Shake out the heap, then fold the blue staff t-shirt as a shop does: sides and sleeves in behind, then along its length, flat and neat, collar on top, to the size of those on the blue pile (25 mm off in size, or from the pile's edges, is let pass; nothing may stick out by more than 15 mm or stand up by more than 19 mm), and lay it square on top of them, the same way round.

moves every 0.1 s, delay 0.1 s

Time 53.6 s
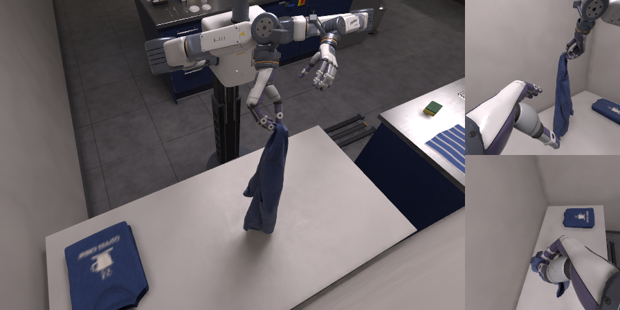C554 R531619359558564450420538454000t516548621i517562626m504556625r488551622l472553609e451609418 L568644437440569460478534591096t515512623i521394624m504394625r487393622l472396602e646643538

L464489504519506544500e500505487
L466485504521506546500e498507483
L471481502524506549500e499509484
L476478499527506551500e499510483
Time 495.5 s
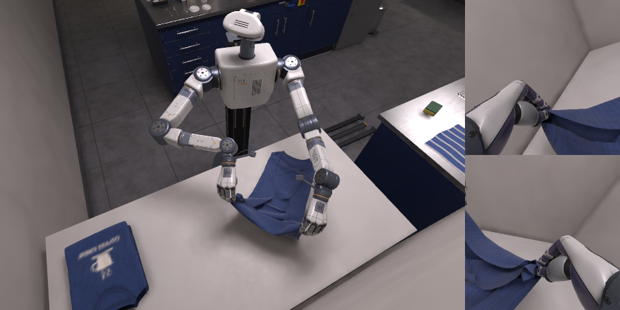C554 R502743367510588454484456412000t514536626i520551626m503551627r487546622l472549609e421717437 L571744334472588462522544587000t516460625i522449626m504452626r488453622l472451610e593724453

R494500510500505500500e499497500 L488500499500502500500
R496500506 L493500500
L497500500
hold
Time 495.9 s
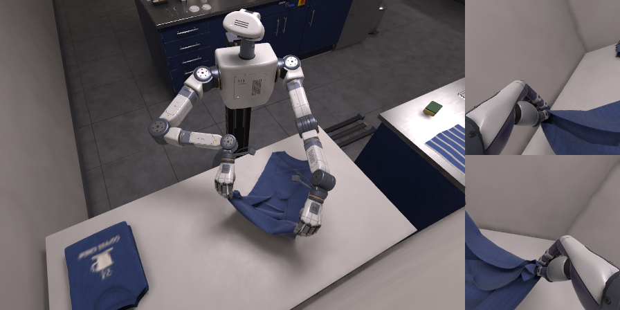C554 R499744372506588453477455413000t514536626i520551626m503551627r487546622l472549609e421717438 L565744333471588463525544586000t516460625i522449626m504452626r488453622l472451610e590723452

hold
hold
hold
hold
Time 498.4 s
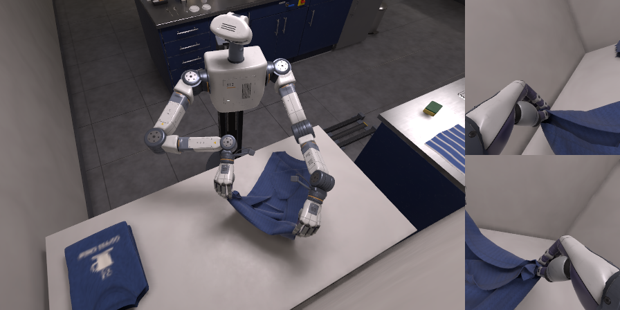C554 R498744371506588453477456413000t514536626i520551626m503551627r487546622l472549609e418719426 L564744332471588463525544586000t516460625i522449626m504452626r488453622l472451610e587730450

R516499508 L516500508 B504484500
R516500507 L516500507 B504484500
R516500508 L515500507 B504485500
R515500507 L516500507 B504484500
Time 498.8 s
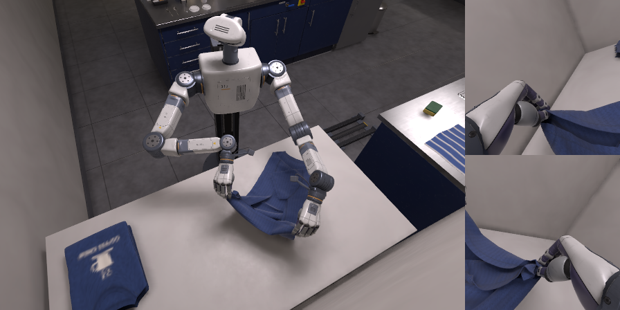C554 R498744371506588453477456413000t514536626i520551626m503551627r487546622l472549609e417720421 L564744332471588463525544586000t516460625i522449626m504452626r488453622l472451610e584733449

R515500507 L515500508 B504485500
R514500507 L515500507 B504485500
R514500507e515499496 L513500506 B504486500
R513500506e514498496 L513500506 B504486500
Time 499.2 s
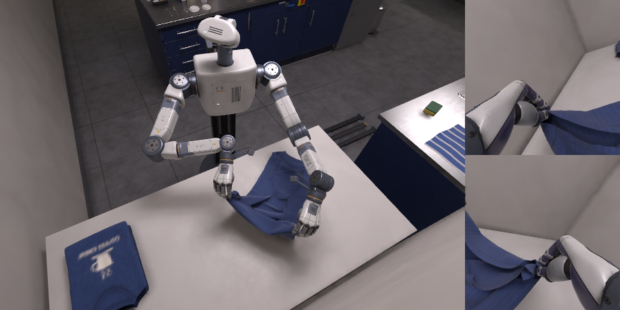C554 R498744371506588453477456413000t514536626i520551626m503551627r487546622l472549609e417721416 L563744332471588463525544586000t516460625i522449626m504452626r488453622l472451610e582734448

R513500506 L513500506 B503487500
R511500506 L511500506 B503489500
R510499505 L510499506 B503490500
R510500504 L510500504 B502491500
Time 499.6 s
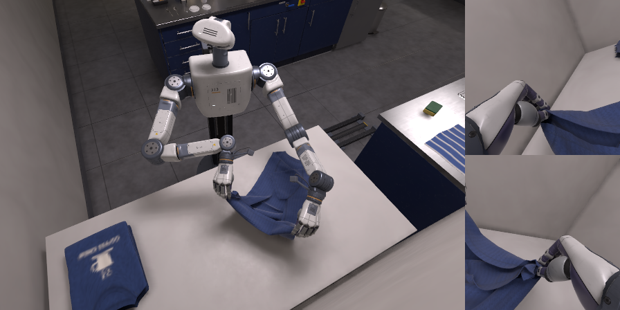C554 R497744371506588453477456413000t514536626i520551626m503551627r487546622l472549609e417721412 L563744332471588463525544586000t516460625i522449626m504452626r488453622l472451610e580735448

R508500504 L508500504 B502492500
R507500504 L506499503 B502493499
R505500502 L506500503 B501494499
R504500502 L505500502 B501496500
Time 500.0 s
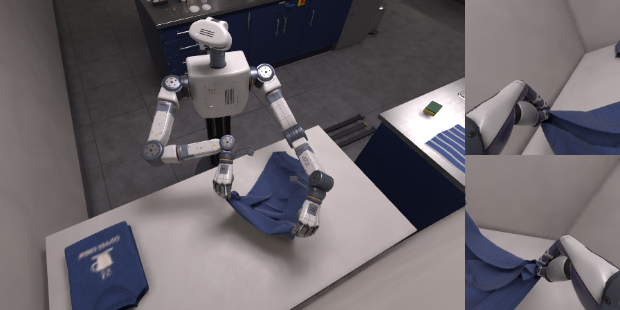C554 R497744371506588453477456413000t514536626i520551626m503551627r487546622l472549609e417722410 L563744332471588463525544586000t516460625i522449626m504452626r488453622l472451610e578736447

R503499502 L503500502 B501497501
R504500501 L503501501
R507500503 L508500504 B500500499
R508500503 L510499505500499500500 B500500498
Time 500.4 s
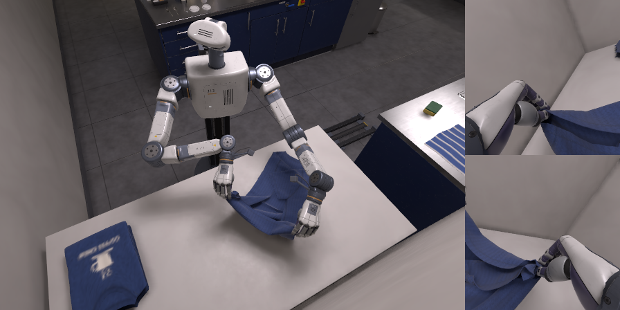C554 R498744371506588453477456413000t514536626i520551626m503551627r487546622l472549609e418722409 L564744332471588463525544586000t516460625i522449626m504452626r488453622l472451610e577736447

R508500502500499500500 L510500504 B500500496
R507500501 L507501503500499500500 B500500495
R507500500500499500500 L508500504500498500500 B500500493
R509500501500498500500 L511500506 B500500491
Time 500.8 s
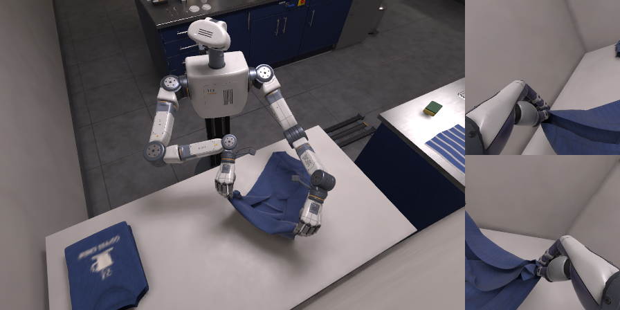C554 R499744372506588453477456413000t514536626i520551626m503551627r487546622l472549609e419722410 L565744333471588463525544586000t516460625i522449626m504452626r488453622l472451610e579737448

R511499502500497500500e507496498 L515499506500498500500e511501508 B500500489
R513499502500497500500 L517500507500497500500 B500500488
R514500501500497500500 L519500508500497500500 B500500487
R515501502500497500500 L520501510500497500500 B500500486
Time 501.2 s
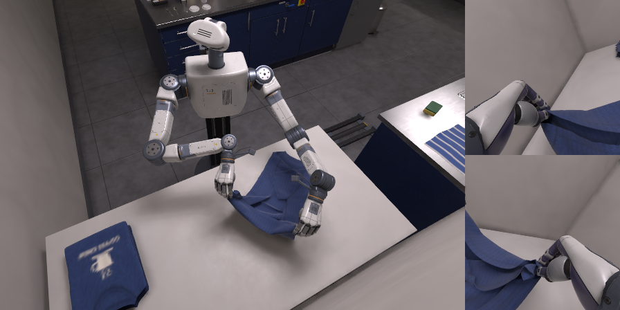C554 R499744372506588453477456413000t514536626i520551626m503551627r487546622l472549609e419722411 L565744333471588463525544586000t516460625i522449626m504452626r488453622l472451610e580738448

R517500502500497500500 L522500510500497500500 B500500484
R519499503500496500500 L524500511500496500500 B500500483
R520500503500496500500 L526500512500496500500 B500500482
R522500503500496500500e515497498 L527499513500496500500 B500500480
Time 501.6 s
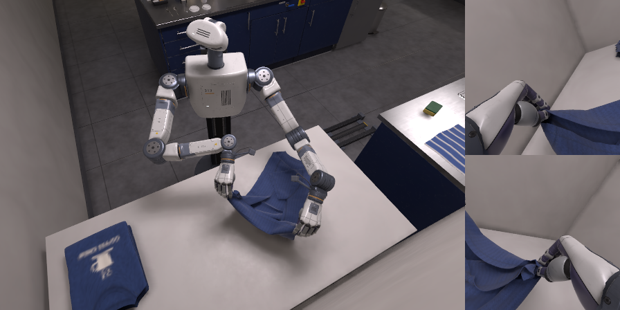C554 R499744372506588453477456413000t514536626i520551626m503551627r487546622l472549609e419722414 L565744333471588463525544586000t516460625i522449626m504452626r488453622l472451610e582740447

R522500503500496500500 L528500513500496500500 B500500479
R523499503500495500500 L530500513500495500500 B500500478
R524500503500495500500 L530500514500495500500 B500500478
R525500503500495500500 L531500515500495500500 B500500477
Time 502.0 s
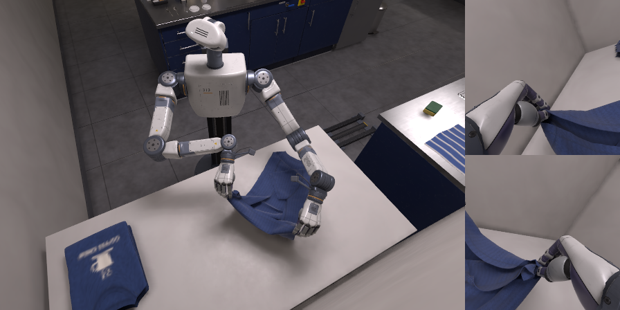C554 R498744372505588453477456413000t514536626i520551626m503551627r487546622l472549609e418721417 L564744333471588463525544586000t516460625i522449626m504452626r488453622l472451610e583741447

R525500503500495500500 L532500515500495500500 B500500477
R526500504500495500500e517497498 L533500515500495500500 B500500476
R526500503500495500500e517496498 L534500515500495500500 B500500476
R526500503500495500500e518497498 L534500516500495500500 B500500476
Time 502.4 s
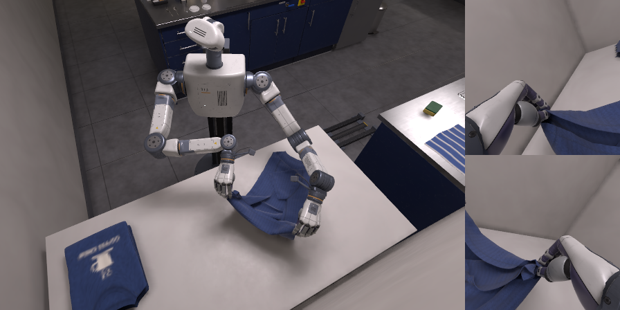C554 R498744372505588453476456413000t514536626i520551626m503551627r487546622l472549609e418721421 L564744332471588463525544586000t516460625i522449626m504452626r488453622l472451610e585743446

R527500503500494500500e518500499 L534500516500495500500 B500500476
R526500504500495500500e517499499 L533500516500495500500 B500500476
R526499504500495499500 L533500515500495500500 B500500476
R526499503500495499500 L533500515500495500500 B500500476
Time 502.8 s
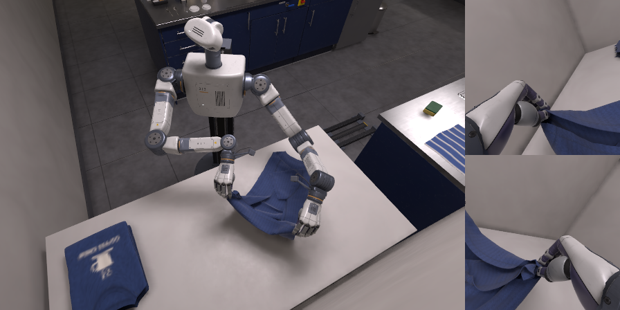C554 R498744372505588454476456413000t514536626i520551626m503551627r487546622l472549609e418721425 L564744333471588463525544586000t516460625i522449626m504452626r488453622l472451610e586744446

R525500503500495500500 L532500515500495500500 B500500477
R525500503500495500500 L531500514500495500500 B500500477
R524500503500495500500 L530500514500496500500 B500500478
R522500503500495500500e515496498 L529500513501496500500 B500500479
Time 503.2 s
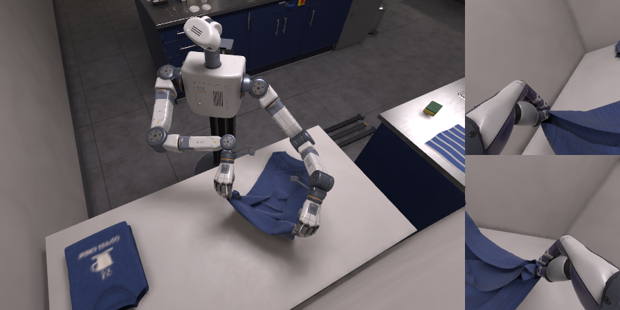C554 R498744372505588454476456413000t514536626i520551626m503551627r487546622l472549609e419721429 L564744332471588463526545586000t516460625i522449626m504452626r488453622l472451610e588744446

R522500503500495500500 L528500513501496500500 B500500480
R521500503499496500500 L527500512500496500500 B500500481
R520500502500496500500 L526500512500496500500 B500500482
R519500502500496500500 L524500511500496500500 B500500483
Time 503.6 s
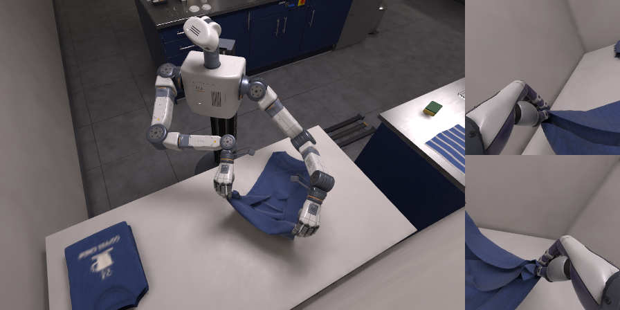C554 R498744372505588453476456414000t514536626i520551626m503551627r487546622l472549609e419720432 L564744332471588463526544586000t516460625i522449626m504452626r488453622l472451610e589743445

R517499502500497500500 L522499510500496500500 B500500484
R516499502500497500500 L519500509500497500500 B500500485
R514500502500497500500 L518500508500497500500 B500500487
R512500501 L516500507 B500500489
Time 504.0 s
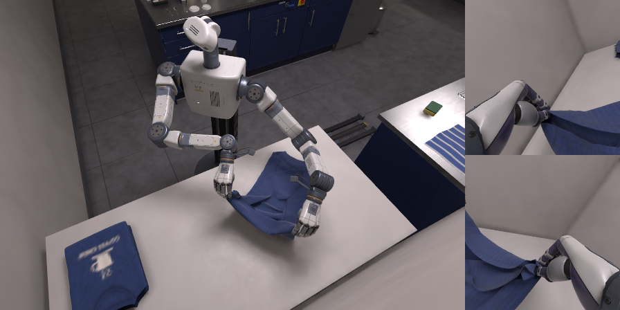C554 R498744372505588454476456413000t514536626i520551626m503551627r487546622l472549609e420720435 L563744332471588463526544586000t516460625i522449626m504452626r488453622l472451610e590743446

R511500501500498500500 L514500506500498500500 B500500491
R509500501 L512500505500498500500 B500500492
R507500501500498500500 L509500504 B500500493
R505500501e502496499 L507500503500499500500 B500500495
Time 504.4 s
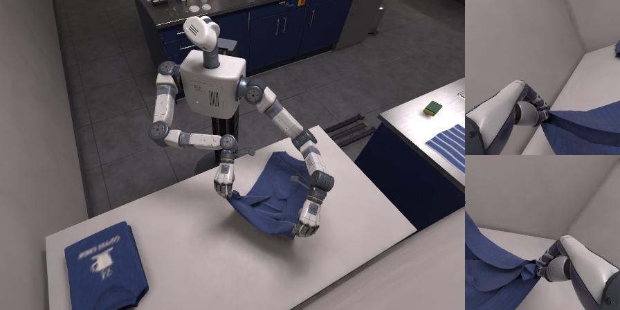C554 R498744372505589454476456413000t514536626i520551626m503551627r487546622l472549609e420720437 L564744332471588463525544586000t516460625i522449626m504452626r488453622l472451610e590743446

R503500501 L504500502 B500500497
R502499500 L502500501
R501500500
L501500500
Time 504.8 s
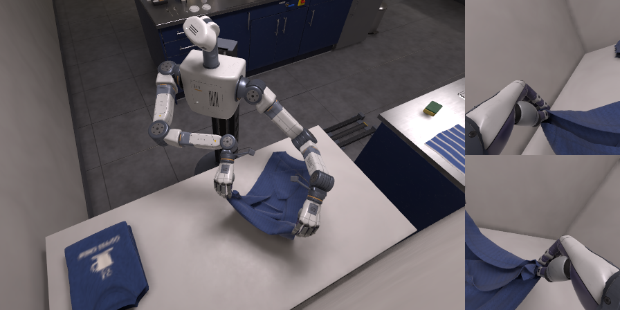C554 R498744372505588454476456413000t514536626i520551626m503551627r487546622l472549609e420719437 L564744332471588463526544586000t516460625i522449626m504452626r488453622l472451610e590743446

hold
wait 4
R498500502500501500500 L497500499500501500500
R496500504500502500500 L493500498500503500500
R494500505500503500500 L490501498501504500500
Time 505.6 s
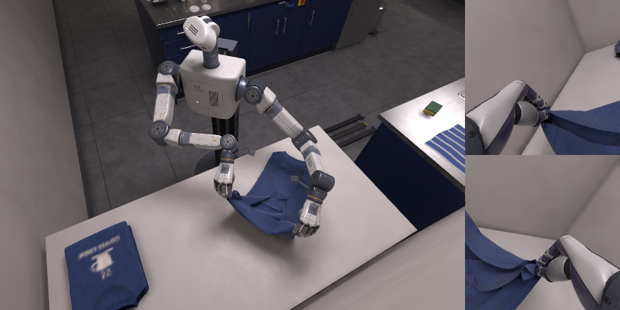C554 R498744372505588454476456413000t514536626i520551626m503551627r487546622l472549609e420719437 L564744332471588463526544586000t516460625i522449626m504452626r488453622l472451610e590743446

R493501505501504500500 L489500498501504500500
R494501505501504499500 L489500498500504500500
R494501506500504499500 L488500497500505500500
R493500506500504500500 L487501497501505500500
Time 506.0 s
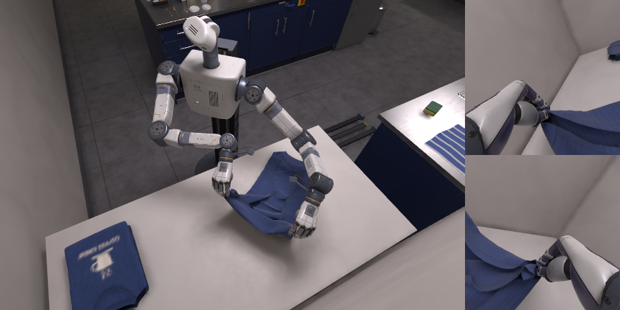C554 R495744374503589454472457414000t514536626i520551626m503551627r487546622l472549609e420720437 L559744331469588466531544585000t516460625i522449626m504452626r488453622l472451610e589742443

R492501507501504500500 L486501497501505500500
R492501507501504500500 L485501497501505500500
R492501507501505499500 L485501497500506500500
R492501507500505499500e498497499 L485501497500506500500
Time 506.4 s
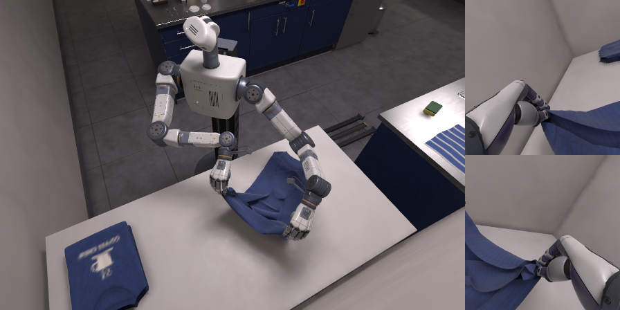C554 R492744377501589454467457416000t514536626i520551626m503551627r487546622l472549609e418721438 L554745330466589469537543583000t516460625i522449626m504452626r488453622l472451610e586742440

R492501508500505500500e497492498 L484501498501506499500
R492501508501505500500e497491498 L483501497501506499500
R491501508501506500500e498494499 L482501497501507500500
R491502508501506499500e498499500 L481502497501507500500
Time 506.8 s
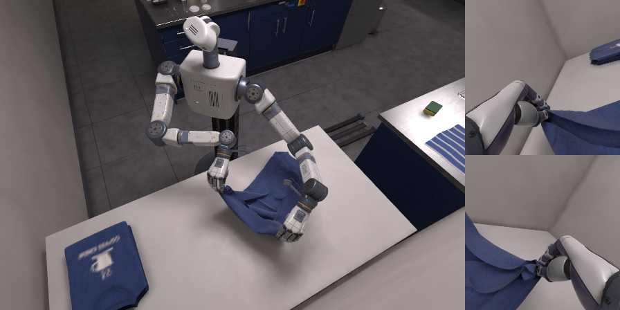C554 R489745380499589455461458418000t514536626i520551626m503551627r487546622l472549609e417719437 L547745329465589473544542580000t516460625i522449626m504452626r488453622l472451610e583742436

R492502508501506499500e499500500 L482501497501507500500
R492502508501506500500e500501500 L481501497500507500500
R492501508501506500500e500504501 L481501497500507500500
R492502508501506500500e500504501 L480501498501507500500
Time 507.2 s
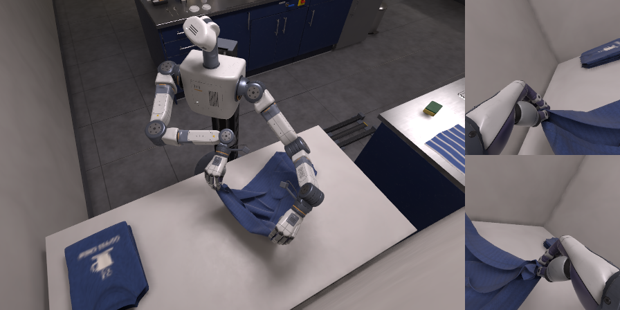C554 R485746383496590456454459421000t513536626i520551626m503551627r487546622l472549609e417719437 L540746328462590477552541575000t516460625i522449626m504452626r488453622l472451610e579742431

R492502508501506499500 L480502498501507500500
R492502508500506499500 L479502497501507500500
R493501509500506499500 L479502498501507499500
R495501509500506500500e500483496 L479501498501507499500
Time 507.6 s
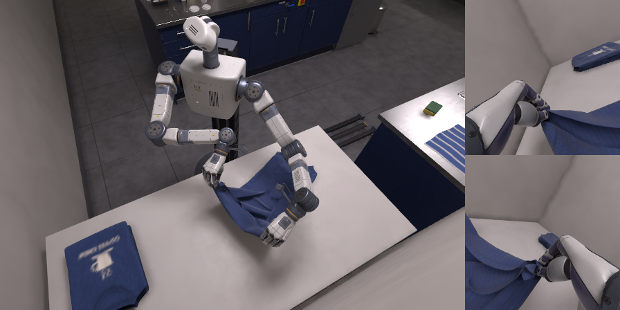C554 R482746386493590457447460425000t513536626i520551626m503551627r487546622l472549609e416721438 L532746327460590482559540570000t516460625i522449626m504452626r488453622l472451610e574741426

R494502509501506500500e501462492 L479502499500507500500
R493501509501506500500e499460493 L479502500500506500500
R493502509501507499500e500468496 L479502500500506500500
R494502509501507499500e504472497 L478501500501506500500
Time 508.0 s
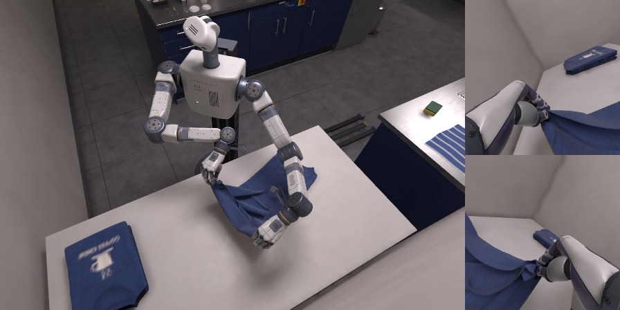C554 R479747390490590458441461430000t513536626i520551626m503551627r487546622l472549609e416711436 L523747326459590487565539565000t516460625i522449626m504452626r488453622l472451610e569740423

R493502509501507500500e504475498 L478501500501507500500
R493502508501506500500e505477498 L478503500501507499500
R494502508501506500500e505479500 L478502500500506499500
R495502507501506499500e504483500 L478503500500506499500
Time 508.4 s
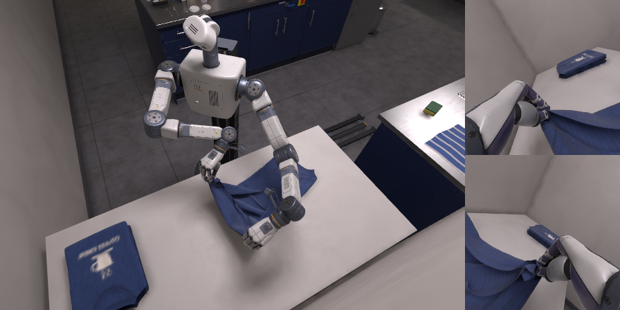C554 R476748393487591460434462435000t513536626i520551626m503551627r487546622l472549609e418700435 L514748326459591492571538559000t516460625i522449626m504452626r488453622l472451610e563739419

R495501506500506499500e505488500 L480502499500506500500
R495503505500506500500e505491500 L481503499501506500500
R494503504501505500500e505491500 L481503499501505500500
R494503504501505499500e502491501 L481503498500505500500
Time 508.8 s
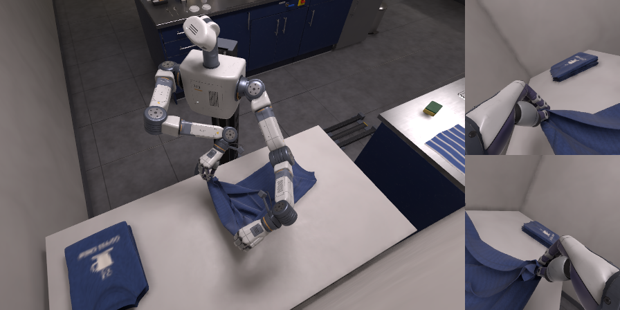C554 R474749396485591461429462441000t513536626i520551626m503551627r487546622l472549609e420695435 L506749326459591496576537553000t516460625i522449626m504452626r488453622l472451610e557738415

R494504503501504499500e499495501 L483503497500504499500
R493504501501503499500e498502500 L484504497501503499500
R492503499 L485504496501502499500
R490506499500501499500 L485506497
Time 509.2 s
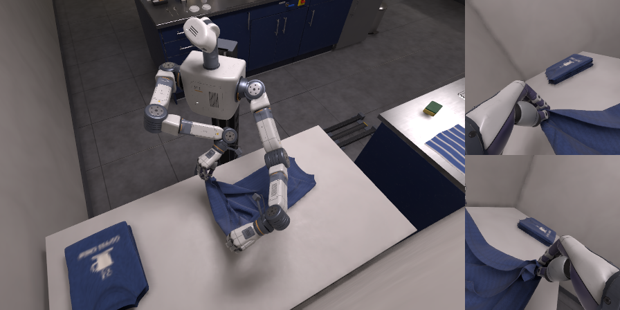C554 R471751397484591463425464445000t513536626i520551626m503551627r487546622l472549609e420693435 L499750325459591499580536549000t516460625i522449626m504452626r488453622l472451610e552736412

R490507499500501499500e491510500 L485507497500501499500
R489506498e490512500 L487506496501501499500
R489507497500501499500e488511501 L488506496501501499500e489496495
R489507496500501499500e489508501 L489506497
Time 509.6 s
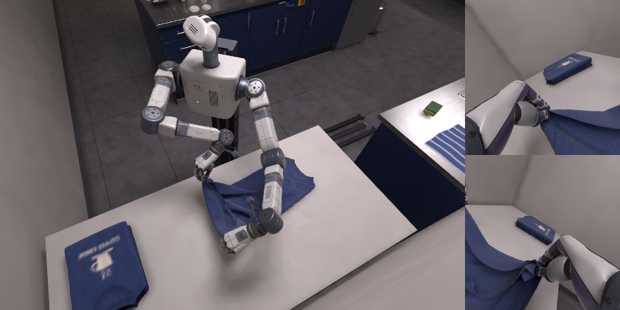C554 R467753396484592463424465446000t513536626i520551626m503551627r487546622l472549609e416696435 L493753324460592501581535548000t516460625i522449626m504452626r488453622l472451610e547734410

R490507497e489510501 L489507498500501499500
R491504496500501499500e490509501 L490504496e495497498
R492505497e491509501 L492505497500501500500e491496497
R494503498e494506501
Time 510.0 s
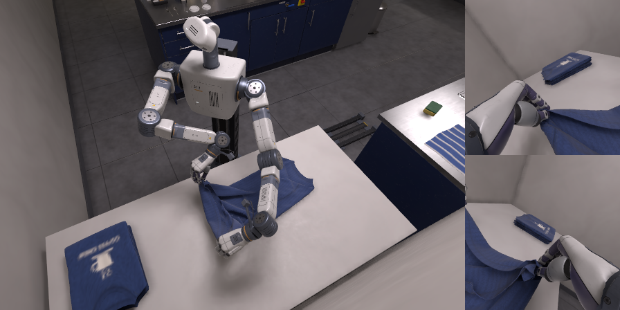C554 R463756395485592464423466447000t513536626i520551626m503551627r487546622l472549609e411700435 L489755322461592501582534547000t516460625i522449626m504452626r488453622l472451610e544734409

L498501500
L500501500
hold
hold
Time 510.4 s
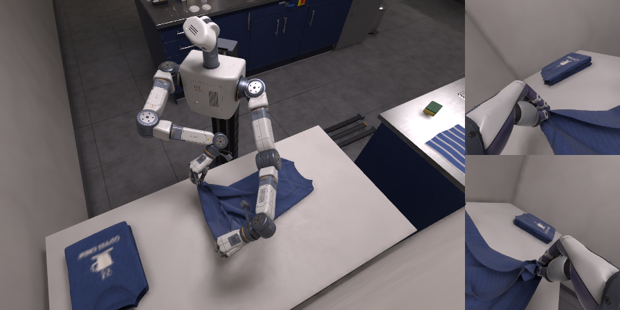C554 R462756394485592464422466447000t513536626i520551626m503551627r487546622l472549609e410701436 L488756322461592502582534546000t516460625i522449626m504452626r488453622l472451610e542733408

hold
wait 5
Le495501499
Le489504500
Le484506500
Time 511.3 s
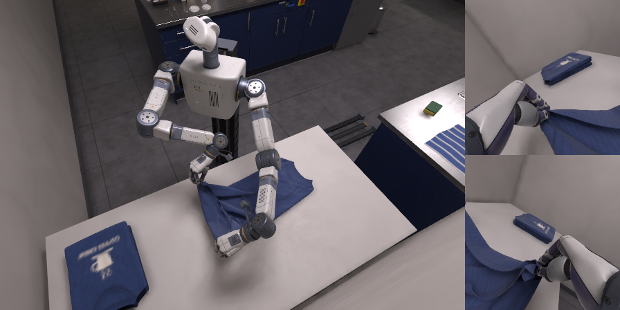C554 R462756394485592464422466447000t513536626i520551626m503551627r487546622l472549609e410701436 L488756322461592502582534546000t516460625i522449626m504452626r488453622l472451610e541733408

Le482506500
Le481505500
Le481503500
Le481502500
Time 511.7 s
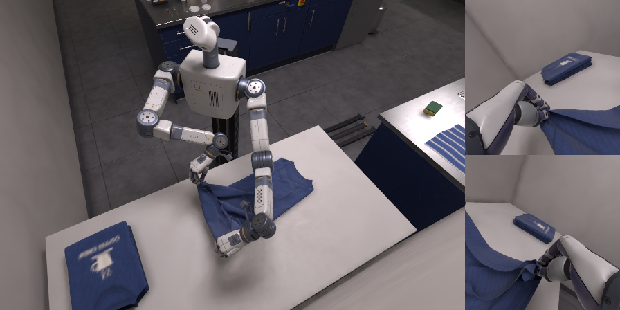C554 R462756394485592464422466447000t513536626i520551626m503551627r487546622l472549609e410701436 L488756322461592502582534546000t516460625i522449626m504452626r488453622l472451610e535736409

Le480500499
Le480499499
Le480497499
R501501500501500499500 L501502500501500499500e485496499
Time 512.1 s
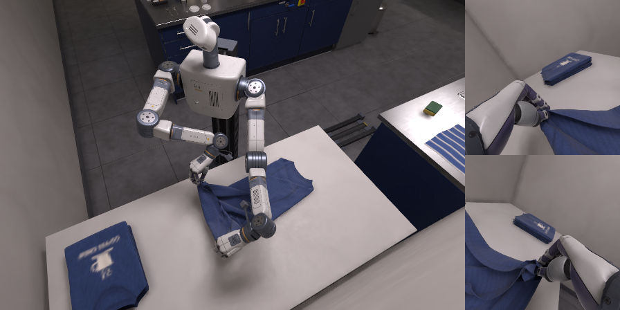C554 R462756394485592464422466447000t513536626i520551626m503551627r487546622l472549609e410701436 L488756322461592502582534546000t516460625i522449626m504452626r488453622l472451610e527736409

R502505499501498498500e497507501 L505506499502499498500e494496499
R503510498502496497500e493514502 L509510497503498497500
R504513498502494496500e490519503 L512514497503497497500
R504515498502493496500e490523504 L513516497503497496500
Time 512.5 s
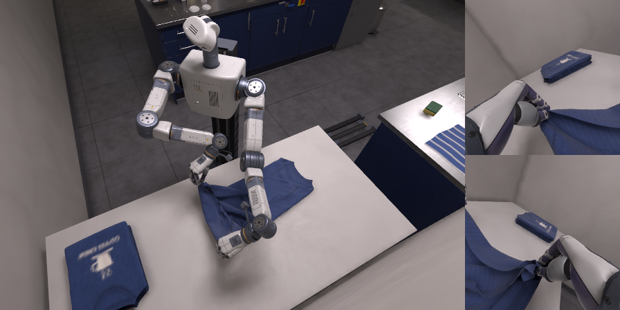C554 R463758394488593465423469444000t513536626i520551626m503551627r487546622l472549609e409704436 L490759322462593504582531548000t516460625i522449626m504452626r488453622l472451610e524735408

R503518498502492495500e486526506 L514519497504497496500
R502520497502492494500e485524507 L514520496505497495500
R501522497503491494500e484518507 L513523498505496495500
R500524498503491494500e484513507 L512524498504496495500
